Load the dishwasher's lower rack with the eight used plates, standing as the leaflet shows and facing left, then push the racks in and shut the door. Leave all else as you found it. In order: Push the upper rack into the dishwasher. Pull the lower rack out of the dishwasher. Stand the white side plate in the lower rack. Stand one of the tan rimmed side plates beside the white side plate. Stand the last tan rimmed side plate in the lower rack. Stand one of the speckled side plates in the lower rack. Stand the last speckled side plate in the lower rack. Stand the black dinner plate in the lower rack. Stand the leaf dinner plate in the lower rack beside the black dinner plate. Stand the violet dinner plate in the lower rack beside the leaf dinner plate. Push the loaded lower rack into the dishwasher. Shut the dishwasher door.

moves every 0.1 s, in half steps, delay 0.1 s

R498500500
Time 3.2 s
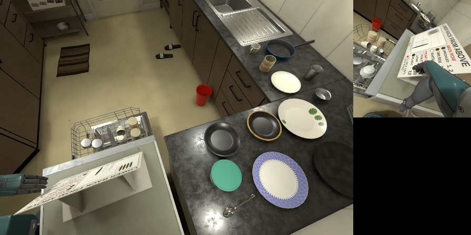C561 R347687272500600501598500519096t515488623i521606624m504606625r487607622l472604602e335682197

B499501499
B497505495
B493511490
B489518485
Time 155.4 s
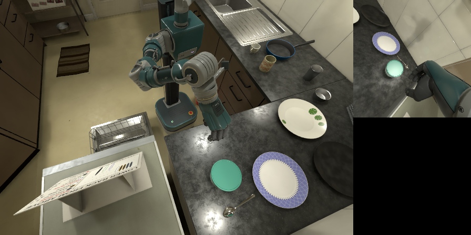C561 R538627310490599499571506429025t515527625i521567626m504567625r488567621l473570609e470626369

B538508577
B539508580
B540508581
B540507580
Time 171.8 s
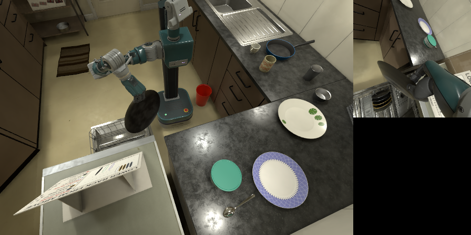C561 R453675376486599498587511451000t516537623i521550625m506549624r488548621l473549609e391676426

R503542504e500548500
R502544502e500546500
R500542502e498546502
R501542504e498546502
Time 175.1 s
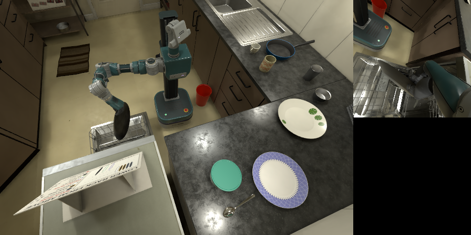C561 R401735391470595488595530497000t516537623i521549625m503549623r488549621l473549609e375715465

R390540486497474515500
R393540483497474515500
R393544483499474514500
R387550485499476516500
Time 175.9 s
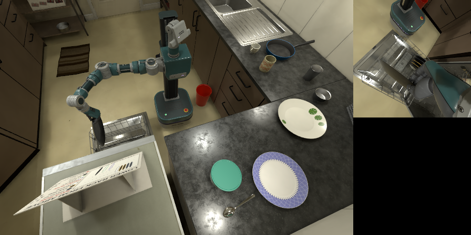C561 R353757384459588475583547530000t515536623i521549625m503549623r488549621l473549609e375714462

R449562499506490511500
R464554503506494509500
R476540504503498506500
R487526505503500504500
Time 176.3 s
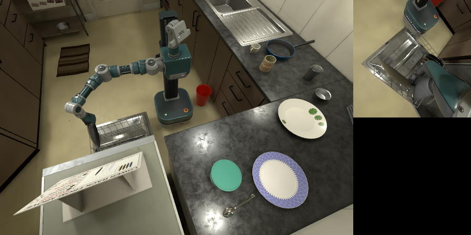C561 R340770383454586476577552538000t515536623i521549625m503549623r488549621l473549609e376715457

R495512505
hold
hold
hold
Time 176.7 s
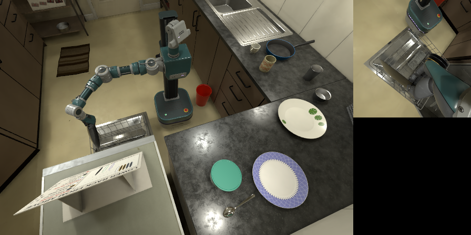C561 R338775384453585477576552539000t515536623i521549625m503549623r488549621l473549609e376716456

hold
hold
R504496499
hold
hold
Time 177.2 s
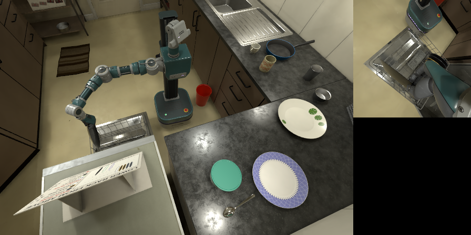C561 R338775384453585477576552539000t515536623i521549625m503549623r488549621l473549609e376716456

hold
R503510506498504502500
R505524507498506502500
R506534509500506500500
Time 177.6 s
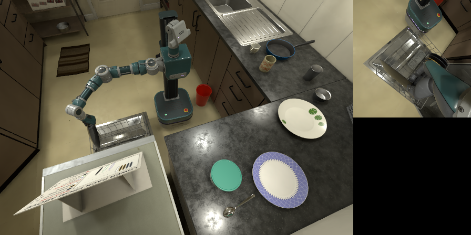C561 R339775384453585477576553538000t515536623i521549625m503549623r488549621l473549609e376716456

R504536509
R503540506500502500500
R503546504
R502548502
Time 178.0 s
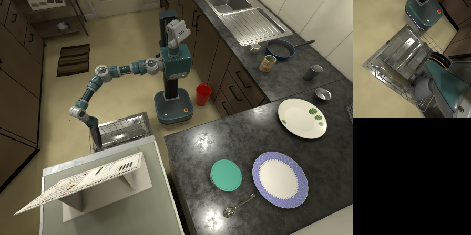C561 R339784385452585479577552536000t515536623i521549625m503549623r488549621l473549609e376716456

R502550502
R509550502
R511550506
R514548508
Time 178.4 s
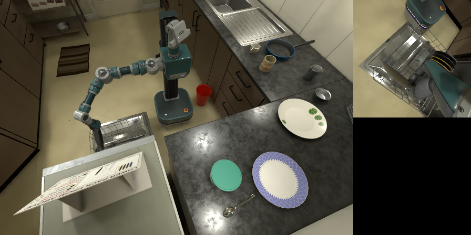C561 R340795385452585479577552536000t515536623i521549625m503549623r488549621l473549609e377717454

R514548508
R514544508
R511538506
R498528502
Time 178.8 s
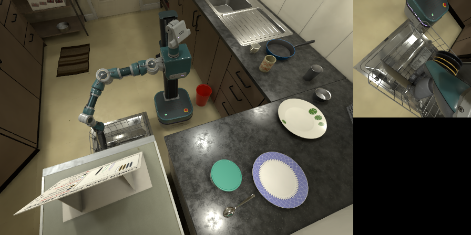C561 R342806386452585479577552536000t515536623i521549625m503549623r488548621l473549609e377719452

R482522499
R474508493e512514465
R468508490t502533484m501496498r500498499e517516458
R461508487
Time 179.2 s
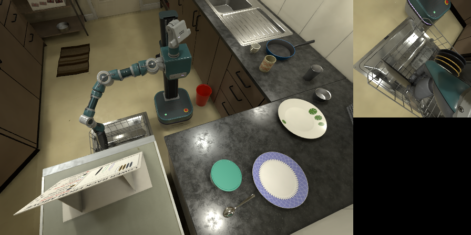C561 R339810385452585479578553535000t515535623i521548624m504548623r488547620l473549609e379721448

R463508487t500526490i498480489m501498499
R480506492t499510497i499493497m500499500r501500500
Rt499500500i500501500m500501500r500501500
R506500501t500500499m500502500r500502500l500502500
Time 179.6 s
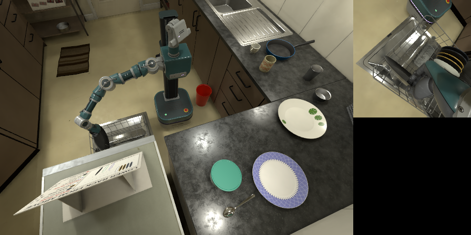C561 R332811383452585479578552535000t515534624i521548624m504547623r488546620l473549609e382725441

R511498502t500500499i500502500m499503500r500503500l500503500
R511496504t500500499i500503500m499503500r500504500l500504500
R511496506t500496500i500509500m499508501r500508501l500506500
Rt500490500i500518500m500515501r500514501l499515501
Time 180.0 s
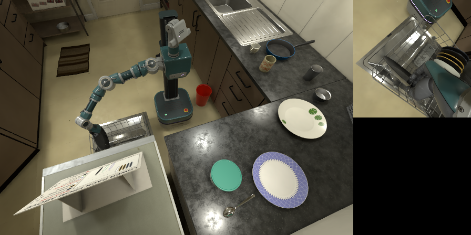C561 R334811383452585479577552535004t515531624i520551624m503550623r488550620l473553609e381724443

R505496503t500489500i500516501m500515502l499513501
Rt500494501m501511502r500511501
Rr499508501l500506500
Rt500501500
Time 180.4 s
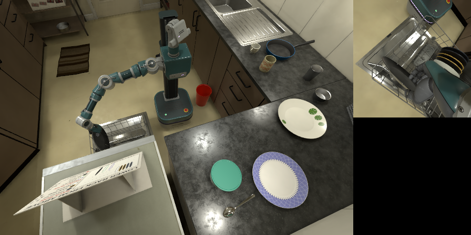C561 R334811383452585479577552536030t515521624i521567625m504566624r488563621l472566610e381723443

Rt500502500m500501500
Rl500502500
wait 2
R503492504t500502500
R505484503
